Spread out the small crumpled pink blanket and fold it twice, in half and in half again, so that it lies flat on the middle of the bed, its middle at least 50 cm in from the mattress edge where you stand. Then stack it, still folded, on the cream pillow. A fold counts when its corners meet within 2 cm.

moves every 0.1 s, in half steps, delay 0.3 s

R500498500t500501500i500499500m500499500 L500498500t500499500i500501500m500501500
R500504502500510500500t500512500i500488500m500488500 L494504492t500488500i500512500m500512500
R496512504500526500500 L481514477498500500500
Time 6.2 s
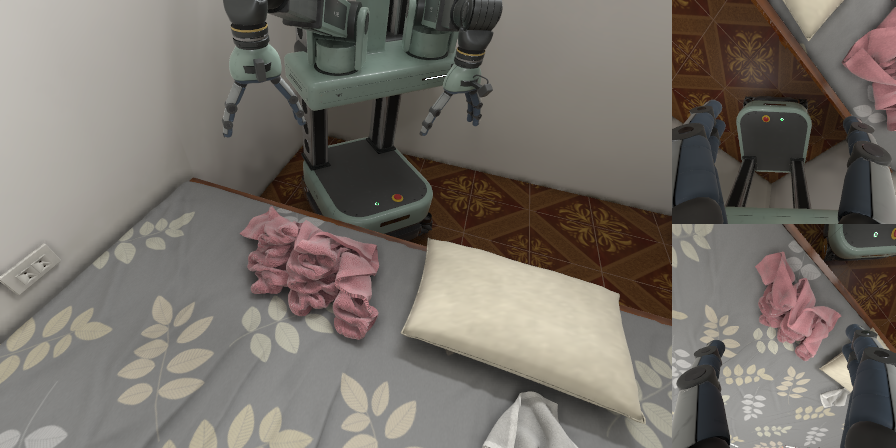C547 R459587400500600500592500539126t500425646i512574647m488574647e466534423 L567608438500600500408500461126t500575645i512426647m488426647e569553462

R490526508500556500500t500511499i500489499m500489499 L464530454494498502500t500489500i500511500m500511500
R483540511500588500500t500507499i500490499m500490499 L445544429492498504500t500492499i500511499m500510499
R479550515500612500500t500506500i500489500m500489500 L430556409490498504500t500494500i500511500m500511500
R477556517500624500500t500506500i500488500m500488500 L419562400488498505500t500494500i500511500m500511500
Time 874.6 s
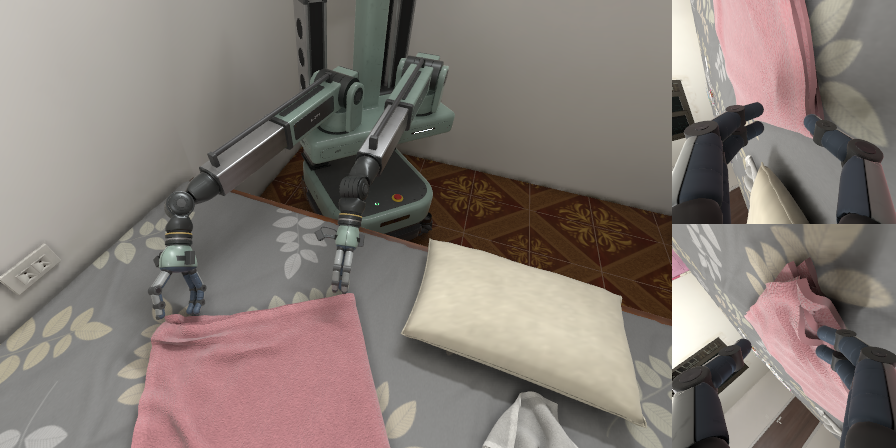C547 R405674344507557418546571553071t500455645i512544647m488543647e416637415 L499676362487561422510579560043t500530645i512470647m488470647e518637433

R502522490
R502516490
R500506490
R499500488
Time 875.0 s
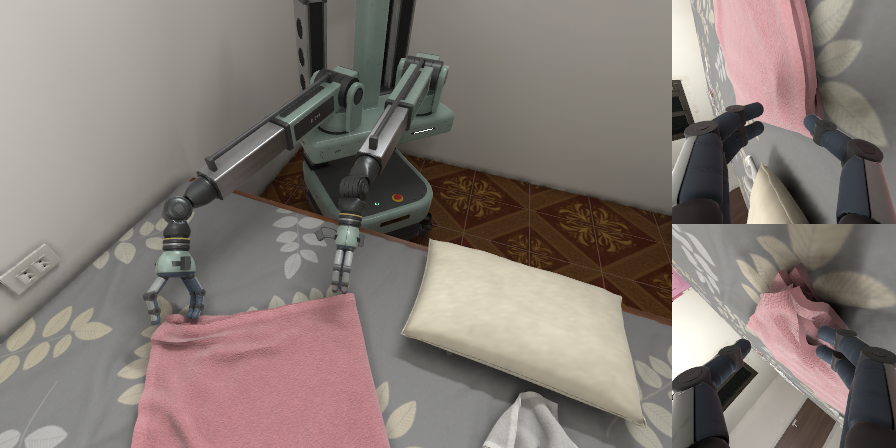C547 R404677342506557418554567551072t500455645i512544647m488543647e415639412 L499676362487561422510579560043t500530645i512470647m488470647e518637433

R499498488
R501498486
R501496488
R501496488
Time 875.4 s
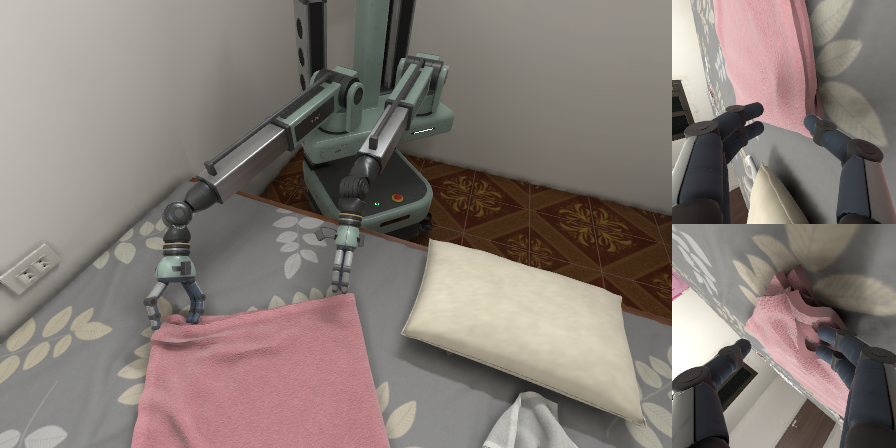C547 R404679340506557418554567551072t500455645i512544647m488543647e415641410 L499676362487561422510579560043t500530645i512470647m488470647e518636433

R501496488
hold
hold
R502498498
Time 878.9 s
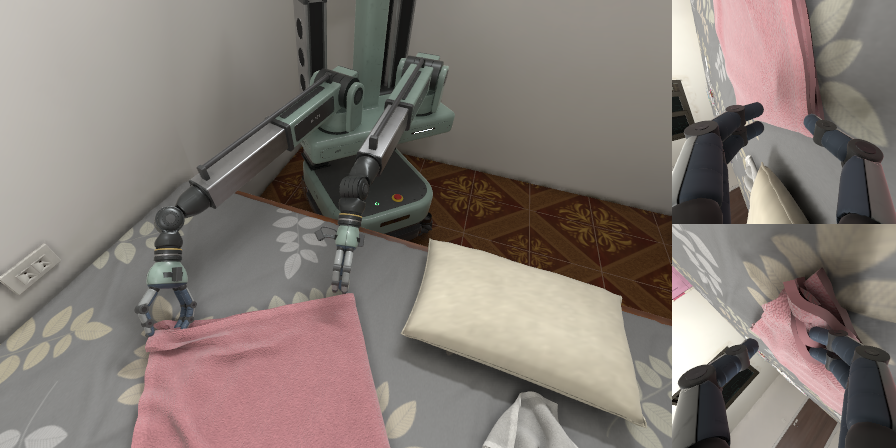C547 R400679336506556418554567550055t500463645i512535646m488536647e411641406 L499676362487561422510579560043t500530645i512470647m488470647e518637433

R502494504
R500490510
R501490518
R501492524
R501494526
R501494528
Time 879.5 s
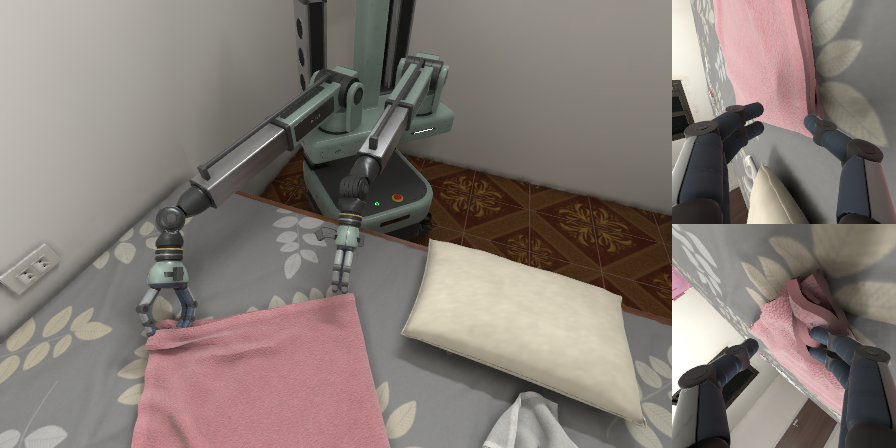C547 R401678337506556418554568550056t500463645i512536647m488536647e411641408 L499676362487561422510579560043t500530645i512470647m488470647e518637433

R501494528
R503494528500500502500
R505492526496498510500
R509490524495496518500t500499500
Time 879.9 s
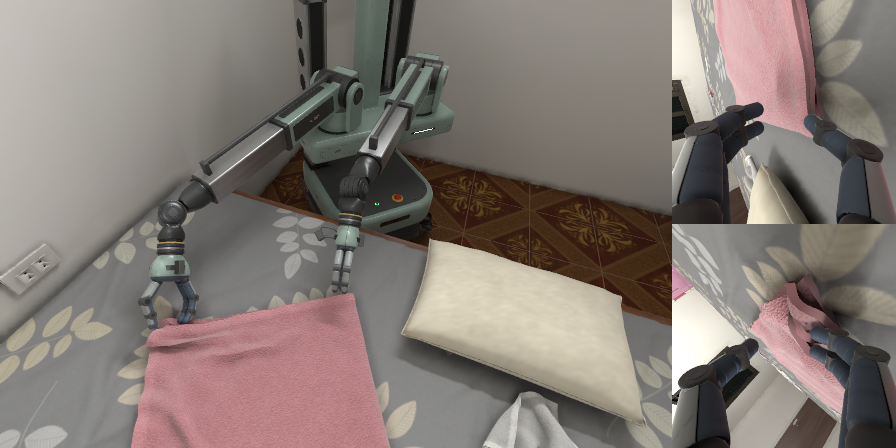C547 R401678341506556418554568550056t500463645i512536647m488536647e412640412 L499676362487561422510579560043t500530645i512470647m488470647e518637433

R511490521493494526500
R513492521493494528500i500501500m500501500
R513492519493494528500
R513492519495494528500t500499500
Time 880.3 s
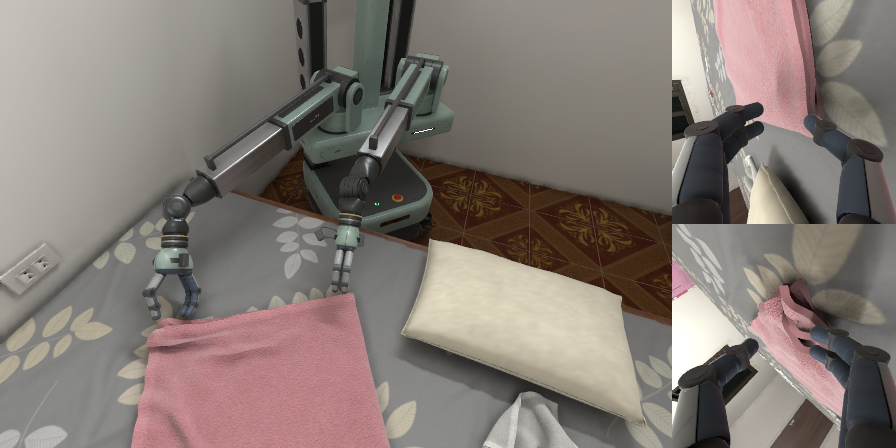C547 R401677345504555417550571549056t500463645i512536647m488536647e414640416 L499676362487561422510579560043t500530645i512470647m488470647e518637433

R515490519495494530500
R515492519495494530500t500499500i500501500m500501500
R515492519495494530500
R513494519497494530500t500499500i500501500
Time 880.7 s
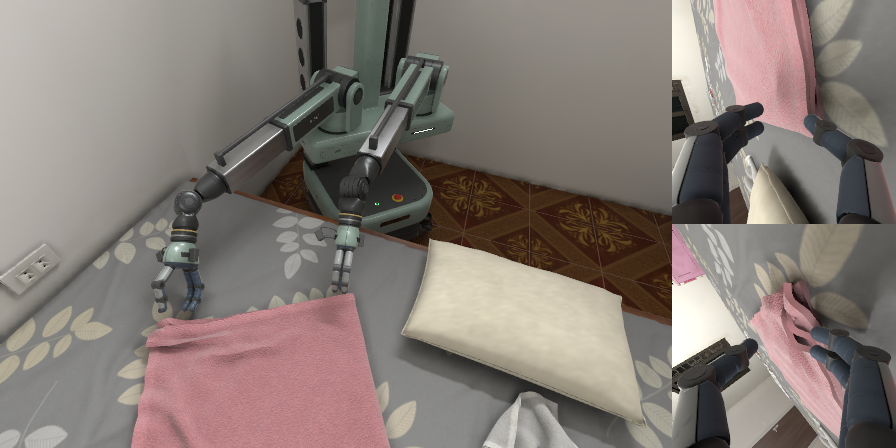C547 R403676349497552415534581548057t500462645i512537647m488537647e420641422 L499676362487561422510579560043t500530645i512470647m488470647e518637433

R513492521497496530500i500501500
R513494519497496528500
R511496514499498520500
hold
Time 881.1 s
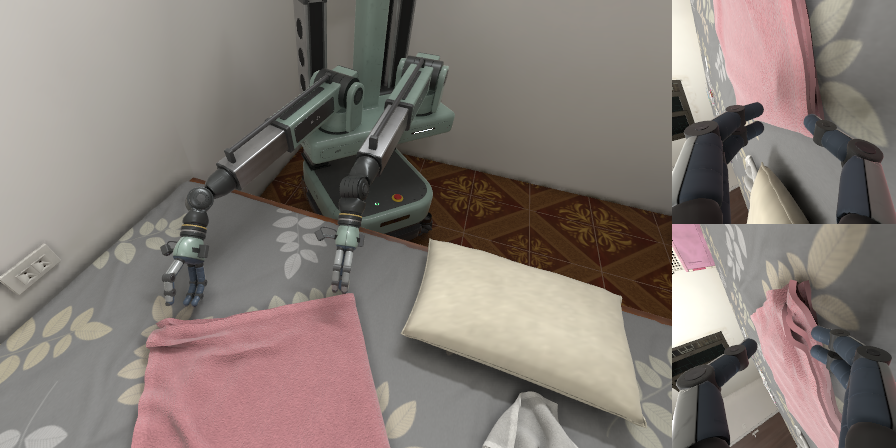C547 R405675352491549413517586547059t500462645i512537647m488537647e426641426 L499676362487561422510579560043t500530645i512470647m488470647e518637433

hold
hold
R494484490
R487474481
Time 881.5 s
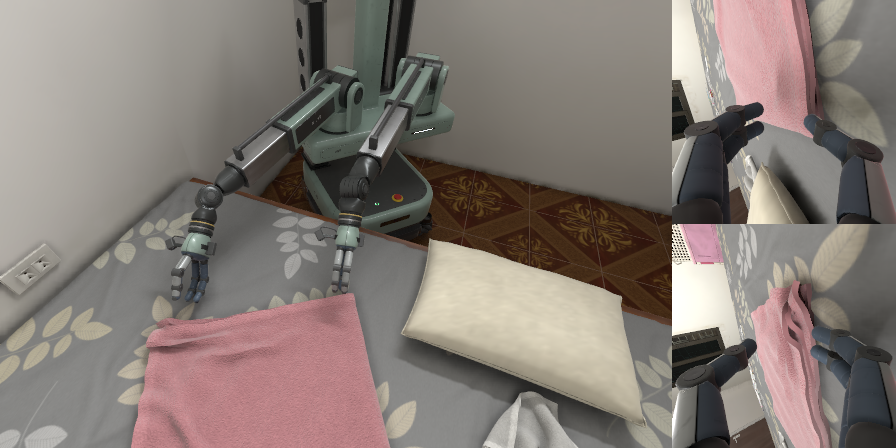C547 R407674354487547413507588547059t500461645i512538647m488537647e429642428 L499676362487561422510579560043t500530645i512470647m488470647e518637433

R481464471502502500500
R478464469
R478462469504504500500
R478464469
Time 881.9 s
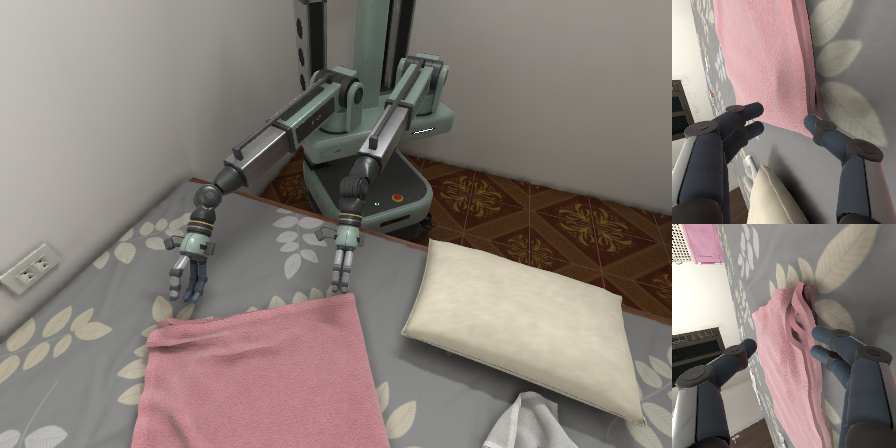C547 R405672352487548413507588547059t500461645i512538647m488537647e427639425 L499676362487561422510579560043t500530645i512470647m488470647e518637433

R478462469504504500500
R481464471
R487474481
R494484490
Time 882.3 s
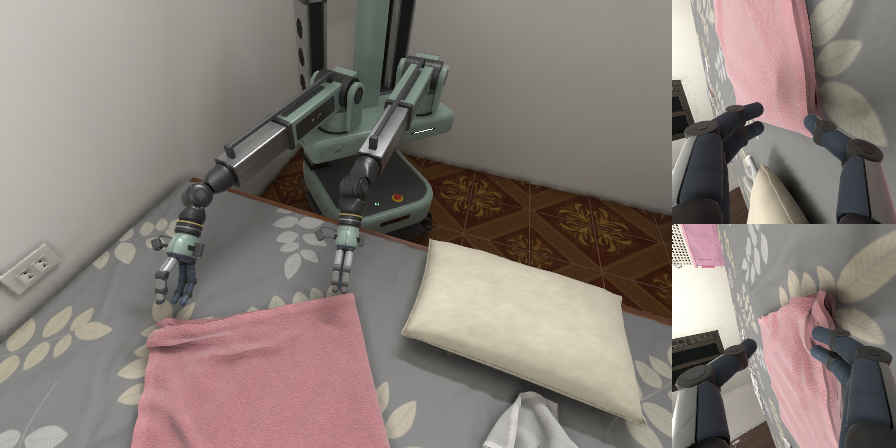C547 R402667347486549414508587549059t500461645i512538647m488537647e425635421 L499676362487561422510579560043t500530645i512470647m488470647e518637433

hold
hold
hold
R486502501498498500500
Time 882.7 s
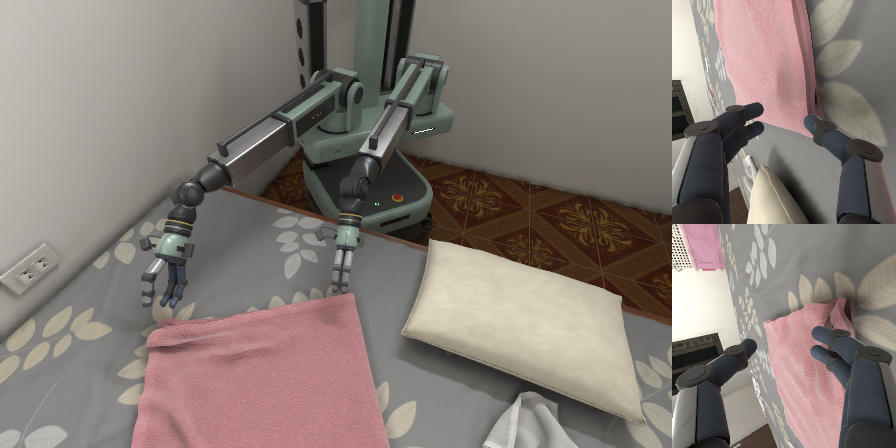C547 R399663343485550415509586550059t500461645i512538647m488537647e422631416 L499676362487561422510579560043t500530645i512470647m488470647e518637433

R470506503496494500500
R458510504496492500500
R456510504496490500500
R456510504496490500500
R456508504494490502500
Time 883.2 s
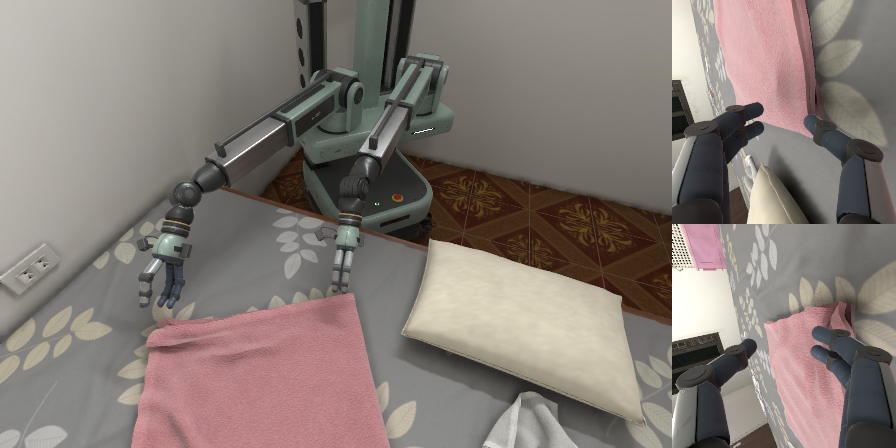C547 R396664344486549414508587549059t500461645i512538647m488537647e418632417 L499676362487561422510579560043t500530645i512470647m488470647e518637433

R454510504494492502500
R454510504494492500500
R454510504496490500500
R458510504496490500500
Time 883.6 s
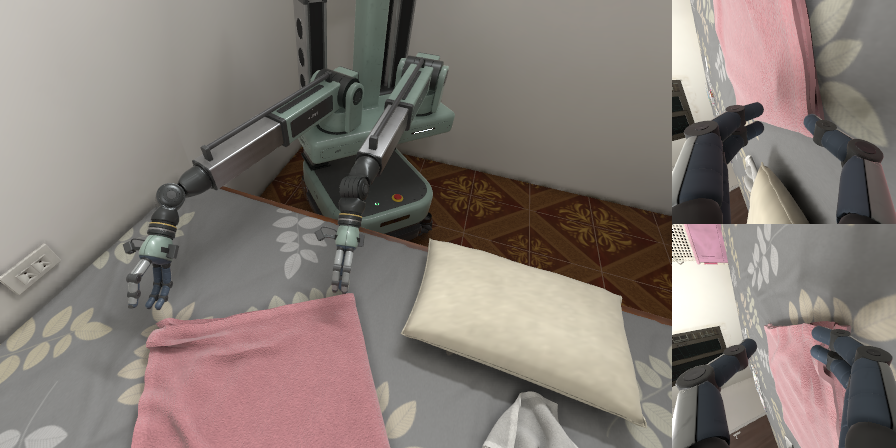C547 R389665344491547412505588547059t500461645i512538647m488537647e410635417 L499676362487561422510579560043t500530645i512470647m488470647e518637433

R470506501
hold
R496498500
hold
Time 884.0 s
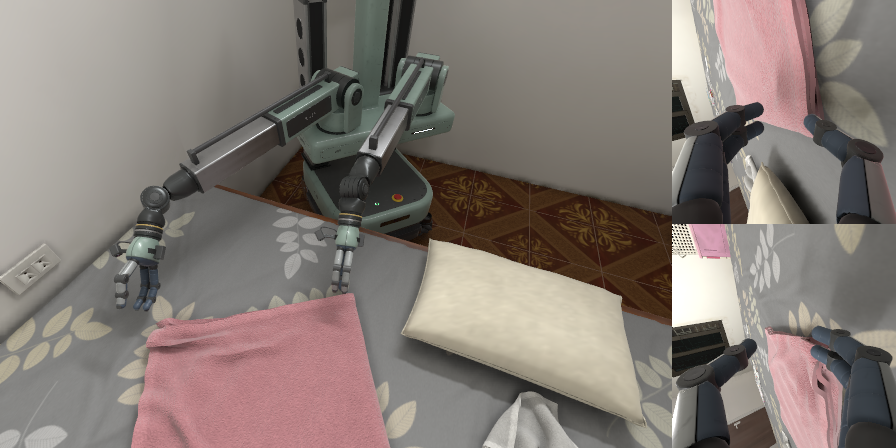C547 R381668345496545411502590545059t500461645i512538647m488537647e399638418 L499676362487561422510579560043t500530645i512470647m488470647e518636433

hold
hold
R500512502
R500530504
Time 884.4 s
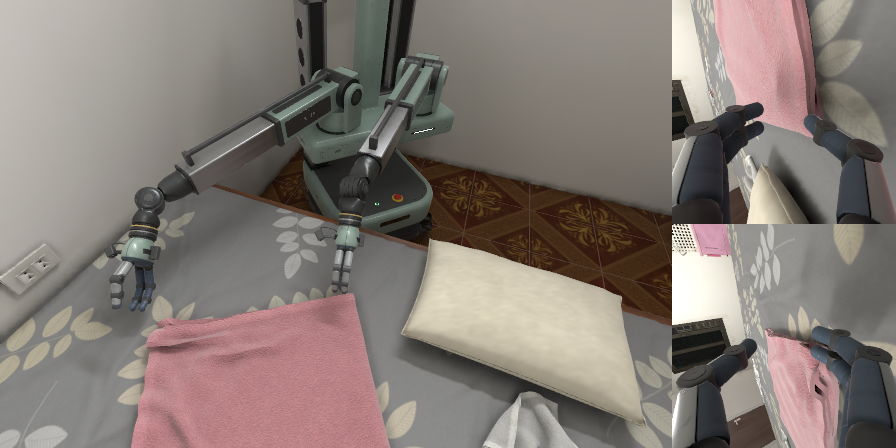C547 R379668345497544410502590544059t500461645i512538647m488537647e398639418 L499676362487561422510579560043t500530645i512470647m488470647e518636433

R498542504
R498544504
R498528502
R500514502
hold
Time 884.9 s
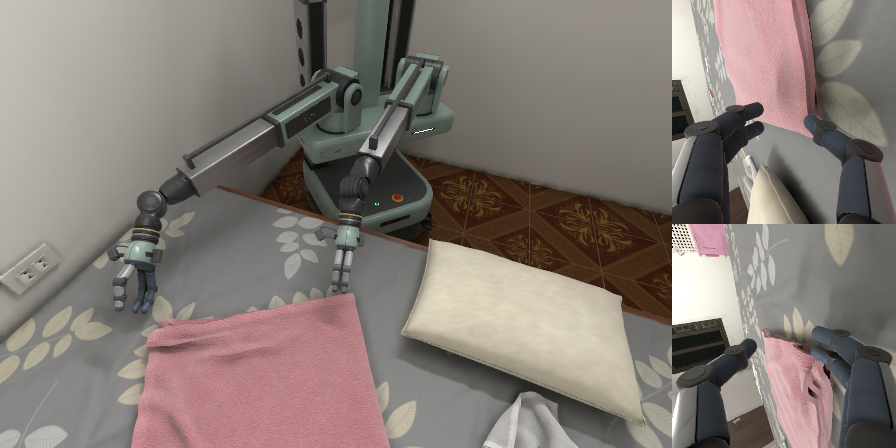C547 R379674345497544410502590544059t500461645i512538647m488537647e398644418 L499676362487561422510579560043t500530645i512470647m488470647e518637433

hold
hold
R512500499504502500500t500498500i500502500m500502500
R520502499508506500500t500497500i500503500m500503500
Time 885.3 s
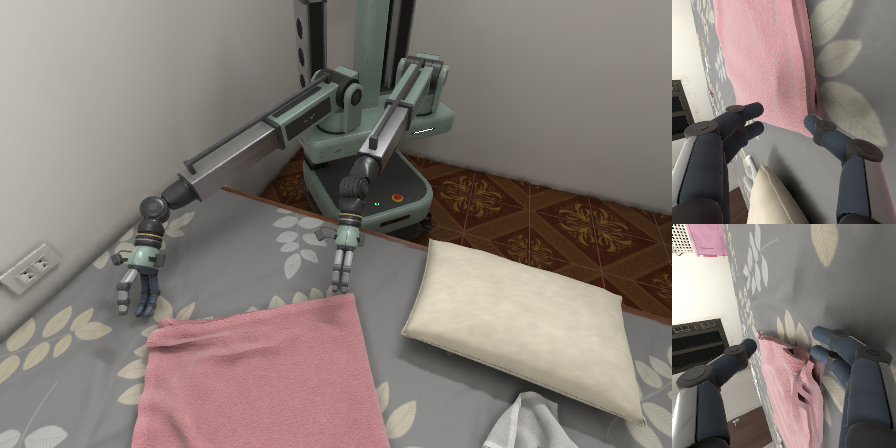C547 R379677345497544410502590544059t500461645i512538647m488537647e398646419 L499676362487561422510579560043t500530645i512470647m488470647e518636433

R528504499510508500500
R530504499512508499500t500497500i500503500m500503500
R530504499512508499500
R530504499512510499500t500497500i500503500m500503500
R530504499512510499500
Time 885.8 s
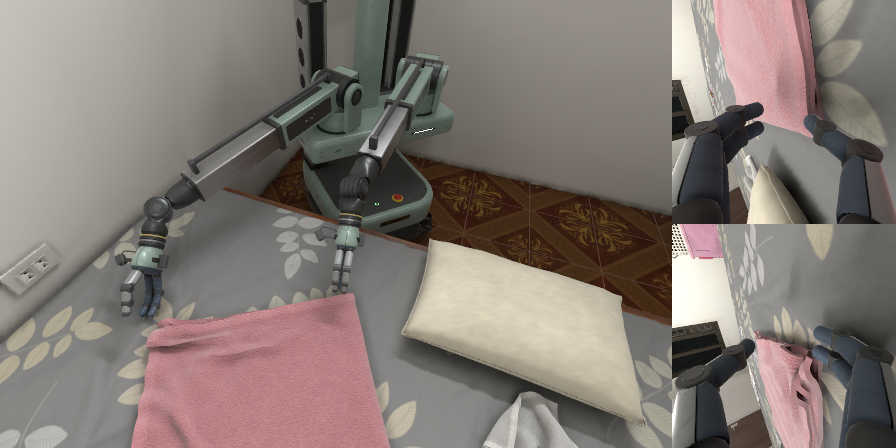C547 R381677345494547412503588547063t500459645i512540647m488540647e401645418 L499676362487561422510579560043t500530645i512470647m488470647e518636433

R528504497510508500500
R520506491508506500500
R513508483
R507504482
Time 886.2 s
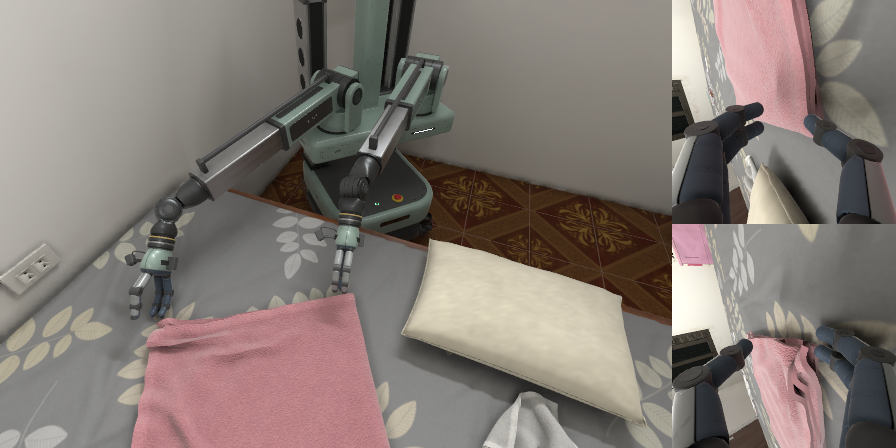C547 R386679345490553416506585553069t500456645i512542647m488542647e408643416 L499676362487561422510579560043t500530645i512470647m488470647e518637433

R503502484
R501498486
R501498488
R501496488
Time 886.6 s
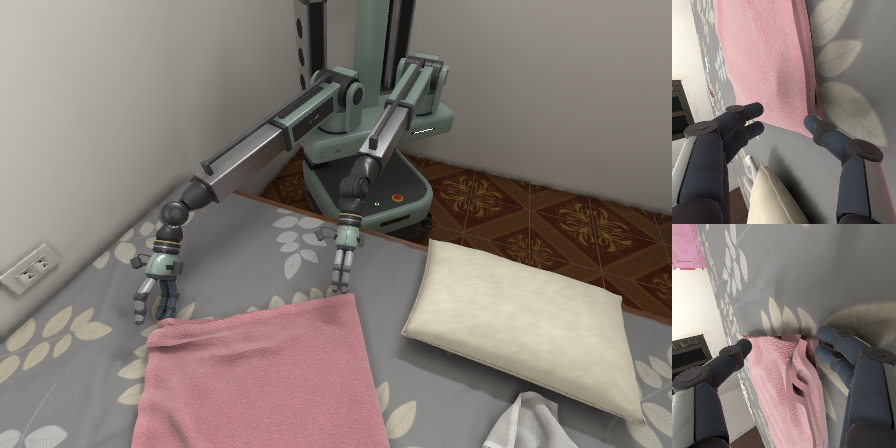C547 R389681343488556418508583556070t500456645i512543647m488543647e411643413 L499676362487561422510579560043t500530645i512470647m488470647e518637433

R502496490
R502494500
R501494512
R501492522
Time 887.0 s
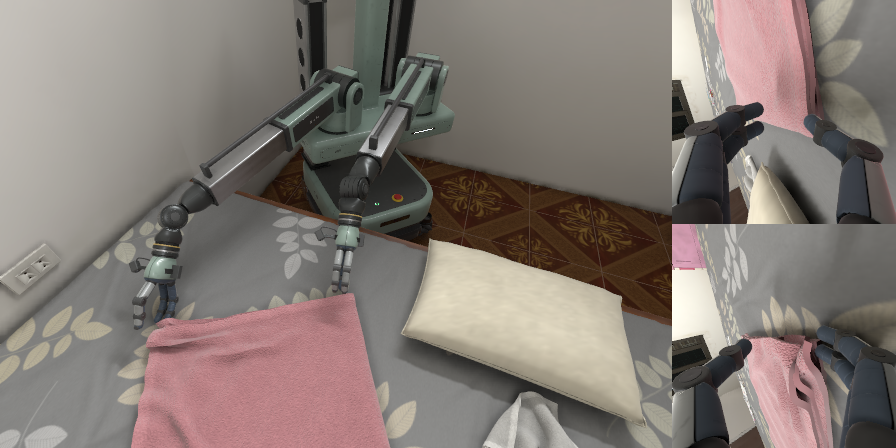C547 R389681341488556418508583556070t500456645i512543647m488543647e411643410 L499676362487561422510579560043t500530645i512470647m488470647e518637433

R501490524t500501500i500499500m500499500
R507480518498500500500
R514470509496502500500
R520460503496502500500t500505500i500497500m500497500
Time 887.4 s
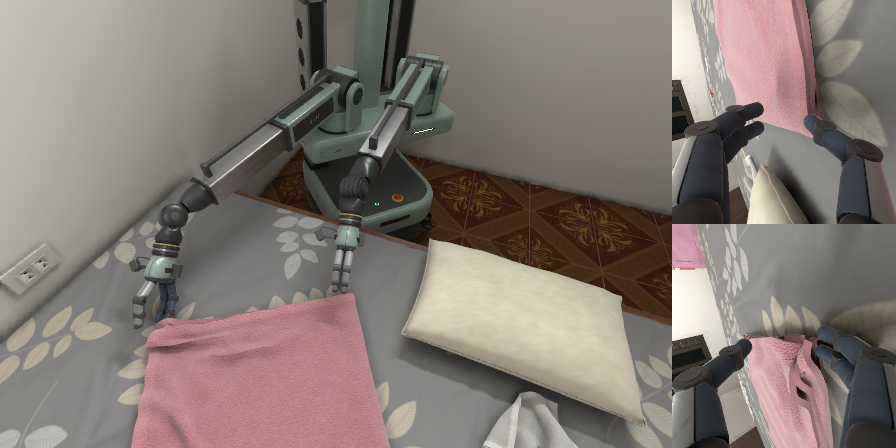C547 R389680342488556418508583556070t500456645i512543647m488543647e411642413 L499676362487561422510579560043t500530645i512470647m488470647e518637433

R524458499496502500500t500501500i500499500m500499500
R526458499496502500500t500504500i500497500m500497500
R526458499494502502500t500501500i500499500m500499500
R526458499494502502500t500504500i500497500m500497500
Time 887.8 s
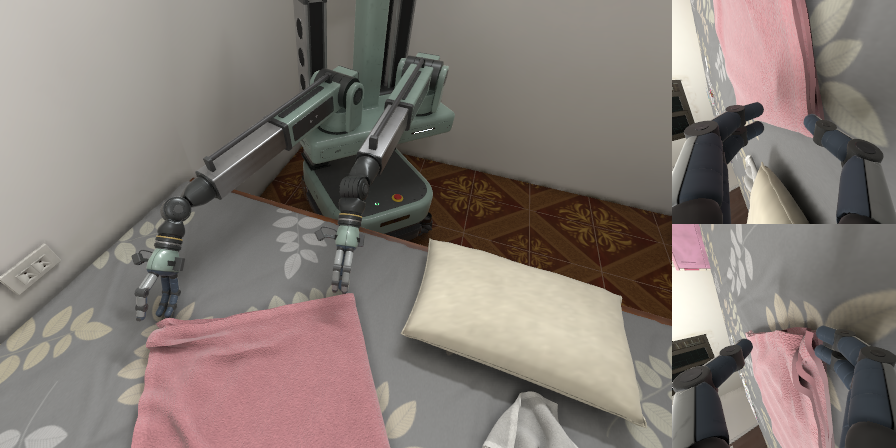C547 R391676344487555417508584554068t500457645i512542647m488542647e413640415 L499676362487561422510579560043t500530645i512470647m488470647e518637433

R524458499t500500501i500499500m500499500
R524458499496502500500t500504500i500497500m500497500
R524460499496502500500t500499500i500499500m500499500
R518470499496502500500
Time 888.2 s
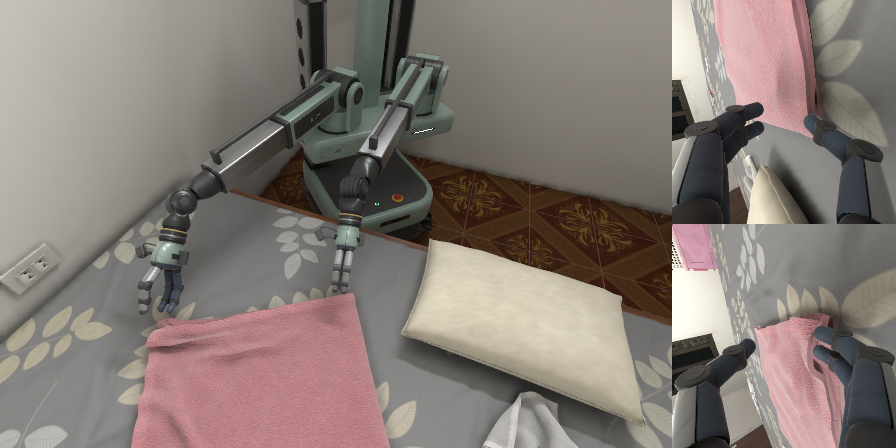C547 R395669344486552416508585552063t500460645i512540647m488540647e418635415 L499676362487561422510579560043t500530645i512470647m488470647e518637433

Rt500499500
hold
hold
hold
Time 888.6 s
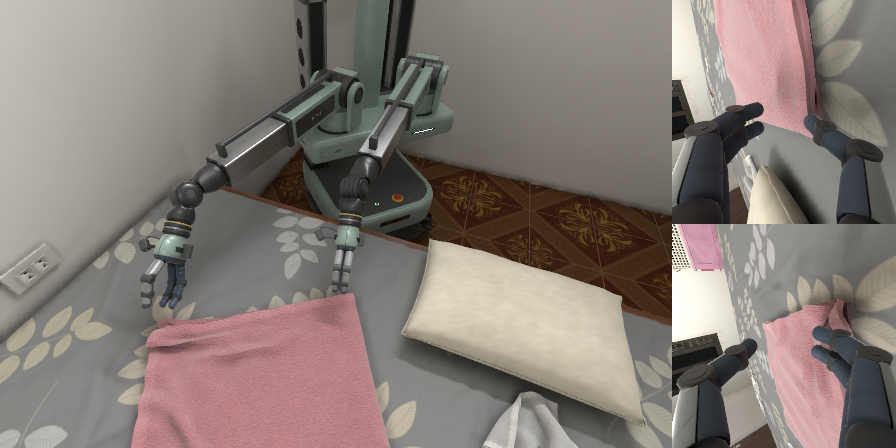C547 R399663344485551415509586550060t500461645i512538647m488538647e422631416 L499676362487561422510579560043t500530645i512470647m488470647e518637433

L502496500
L508492496496498500500
L514484491492496500500
L521474487488492501500
L527464483484490501500
L533454480478488503500
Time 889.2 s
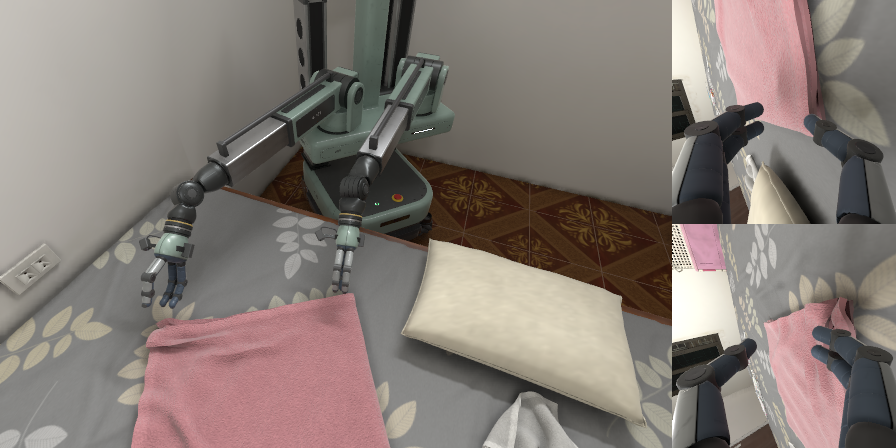C547 R399663343485550415509586549060t500461645i512538647m488538647e422631416 L500675362487560421509580559043t500530645i512470647m488470647e518636433

L537446478472488503500
L539436478468490506500
L537426480466492506500
L531420484462494508500
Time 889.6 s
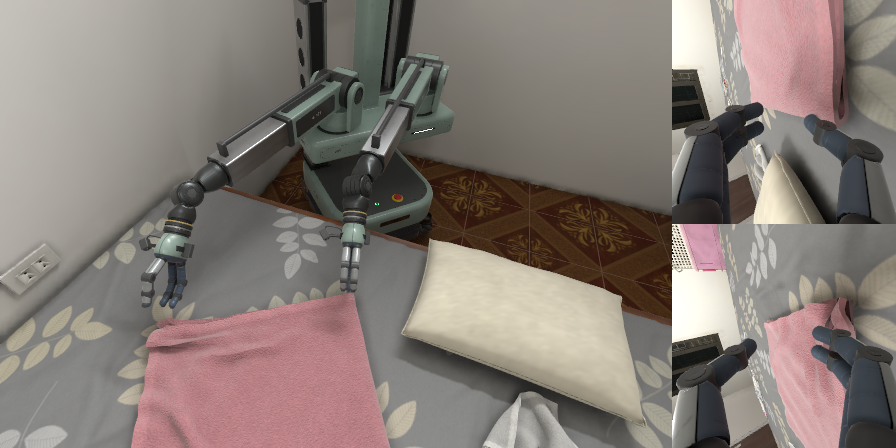C547 R399663343485550415509586549060t500461645i512538647m488538647e422631416 L505669359492552415505586551043t500530645i512470647m488470647e520636433

L525416489460498508500
L520414493460504508500
L512414499464510508500
L502420508466516508500
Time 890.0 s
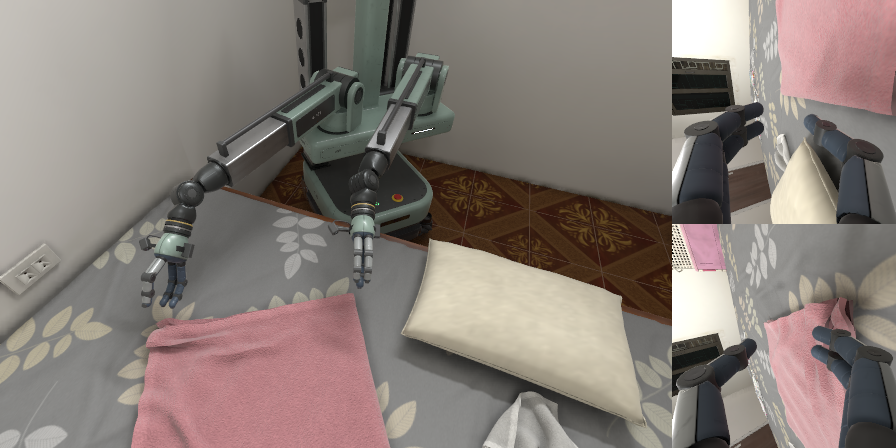C547 R399663343485550415509586549060t500461645i512538647m488538647e422631416 L511654355494530405499595530043t500531645i512470647m488470647e524634436

L493430516472522507500
L485442523478526505500
L483456529484528505500
L482472533492528502500
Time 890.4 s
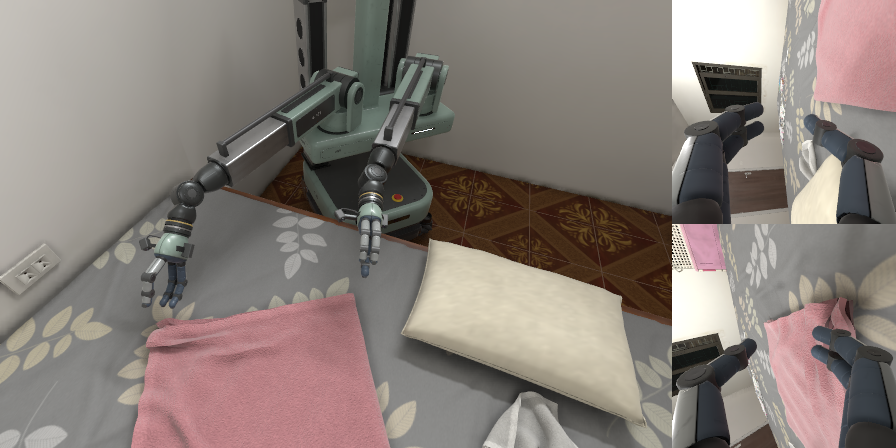C547 R399663343485550415509586549060t500461645i512538647m488538647e422631416 L512642355487512402497599513043t500531645i512470647m488470647e528633438

L484490537502528500500
L488506539510526496500
L498520538516522493500
L508534538523516489500
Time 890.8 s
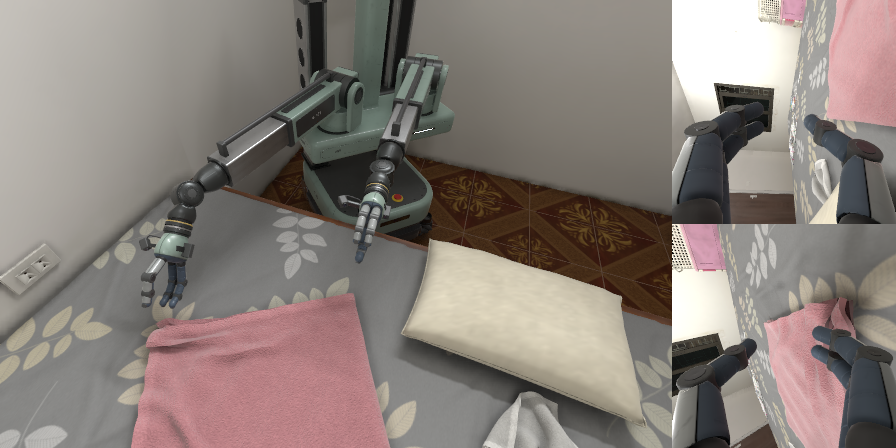C547 R399663343485550415509586549060t500461645i512538647m488538647e422631416 L508635361469504405496600506043t500531645i512470647m488470647e535631443

L518546535527510489500
L530552533529504487500
L541554530529498487500
L551552528529492487500
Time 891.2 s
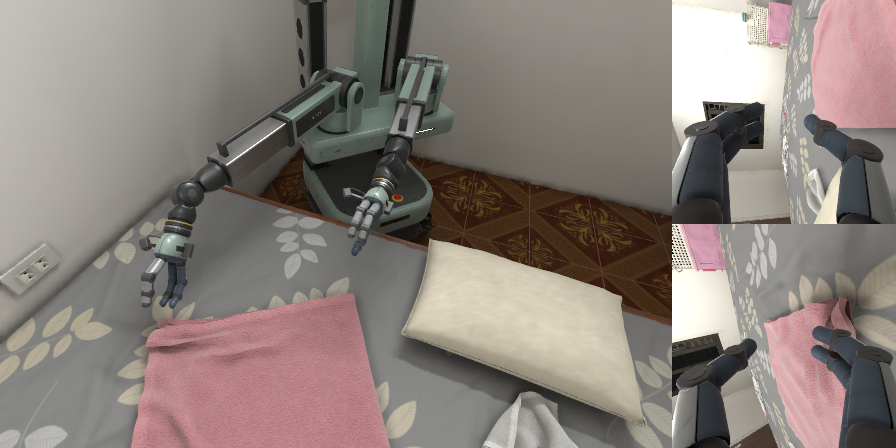C547 R399663343485550415509586549060t500461645i512538647m488538647e422631416 L507639367460514410501599515043t500531645i512470647m488470647e539630445

L557548525527488487500
L561542521525484489500
L561536519521482489500
L559528515517482489500
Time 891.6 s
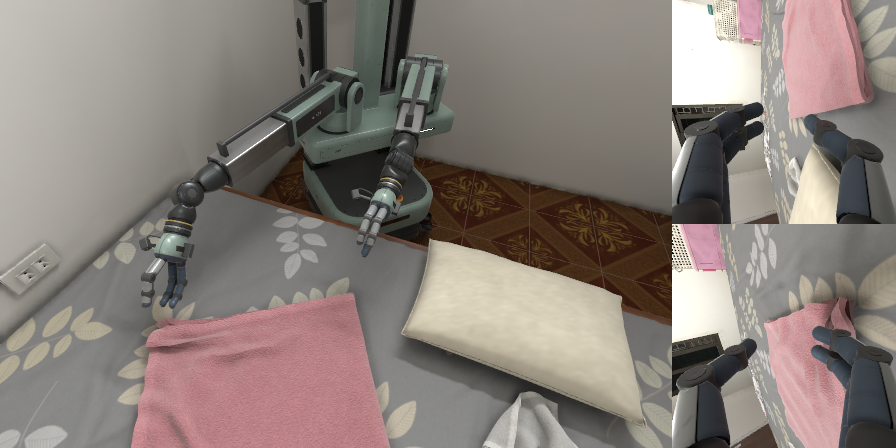C547 R399663343485550415509586549060t500461645i512538647m488538647e422631416 L514649372463532413509595531043t500531645i512470647m488470647e544629449

L553522513514482491500
L545516512512484493500
L534510508510488494500
L524506507506492496500
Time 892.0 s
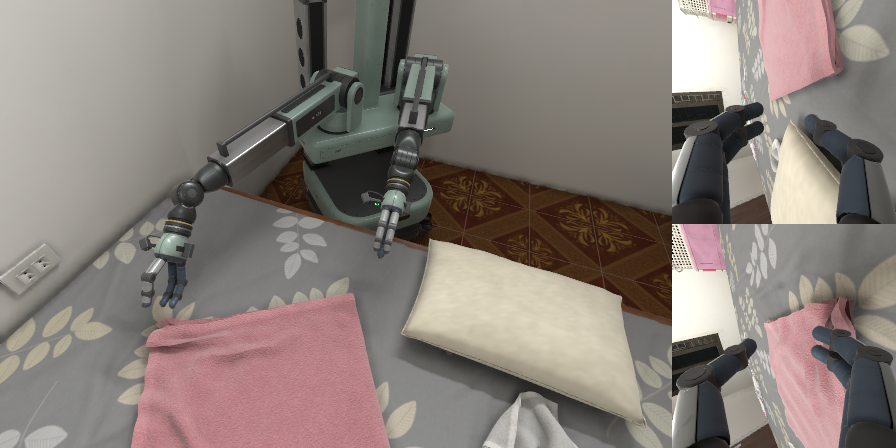C547 R399663344485550415509586549060t500461645i512538647m488538647e422631416 L526656376475546415511589544043t500531645i512470647m488470647e547628452

L514502503
hold
hold
hold
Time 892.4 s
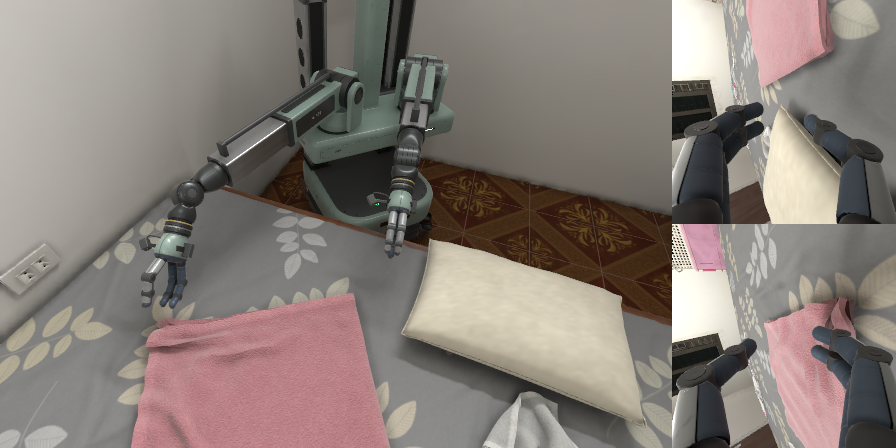C547 R399663344485550415509586549060t500461645i512538647m488538647e422631416 L531658377481550415511587549043t500531645i512470647m488470647e548627453

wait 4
R516498499502494506500t500505500i500495500m500495500
R530498497505490512500
R546498494507484518500t500502500i500499500m500499500
R556500493509480520500t500505499i500496499m500496499
R566502491509476524500t500502500i500498500m500498500
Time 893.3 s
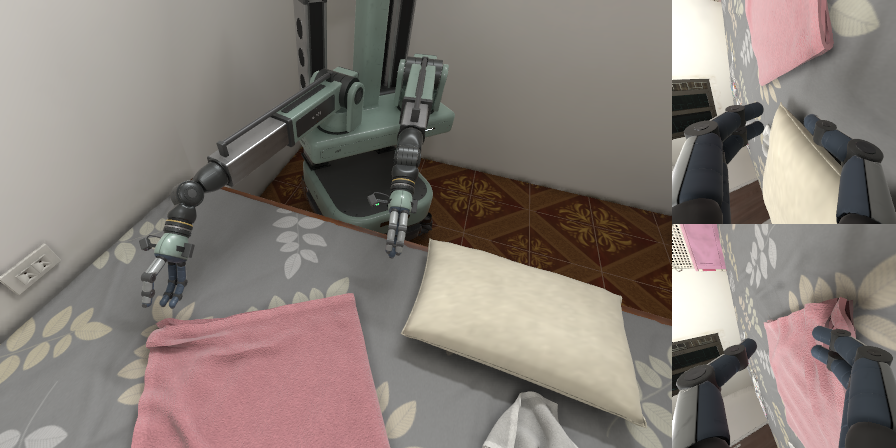C547 R400663343485551415507586550056t500463646i512537647m488536647e424631416 L531658377482550415511587549043t500531645i512470647m488470647e548627453

R574502490511474525500t500506499i500495499m500495499
R580502488511472527500t500499500i500500501m500500501
R586500488513470529500m500501500
R592502488514468533500
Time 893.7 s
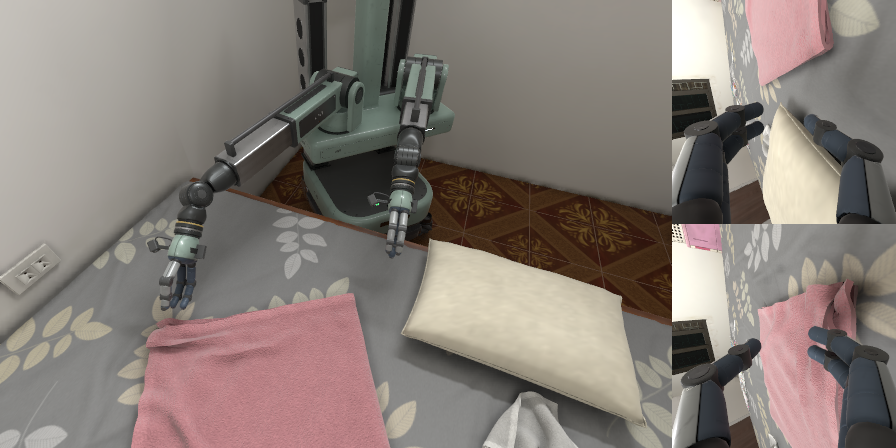C547 R410663342489553416490583554049t500467645i512533646m488533646e431630415 L531658377482550415511587549043t500531645i512470647m488470647e548627453

R596502487516466535500
R599502487516464535500
R603502487516464537500
R605502485516462537500
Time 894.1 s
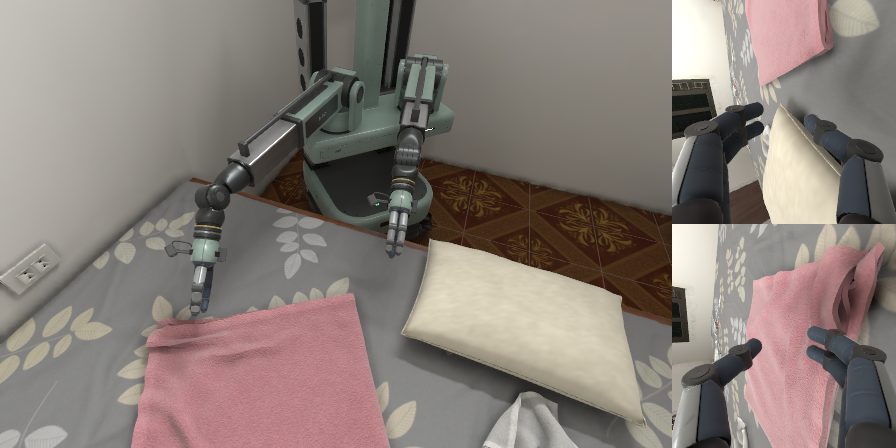C547 R423664340493558419469576557049t500467645i512533647m488533647e438628412 L531658377482550415511587549043t500531645i512470647m488470647e548627453

R609504485516462539500
R609504485518462539500
R611504485518462539500
R611502485518460539500
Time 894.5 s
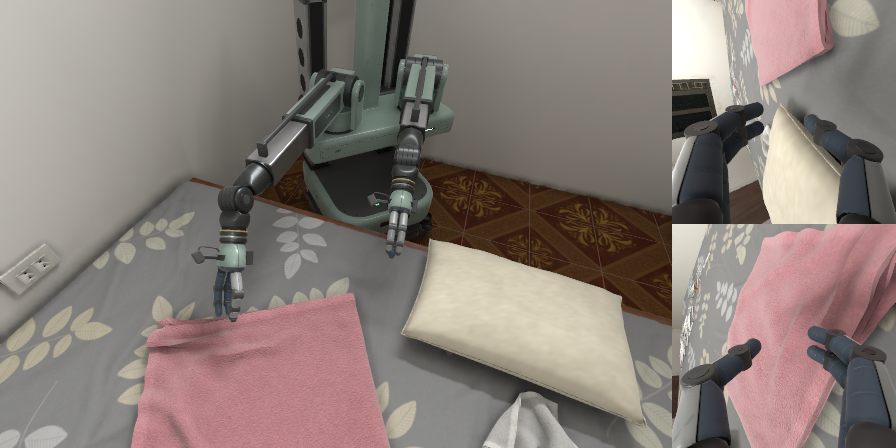C547 R442665338497565424438559552050t500466645i512533647m488533646e455625407 L531658377482550415511587549043t500531645i512470647m488470647e548627453

R611502485518460539500
R609502485516462537500
R607504485516462537500
R603504487516464535500
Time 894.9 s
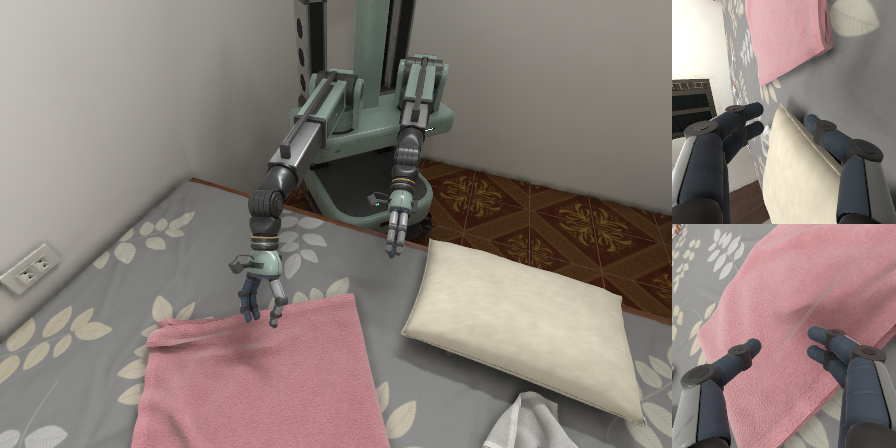C547 R461667335498572431416536540050t500466645i512533647m488533646e470623401 L531658377482550415510587549043t500531645i512470647m488470647e548627453

R601504487516464535500
R598502487516466535500
R594502487514468533500
R588502488514470531500
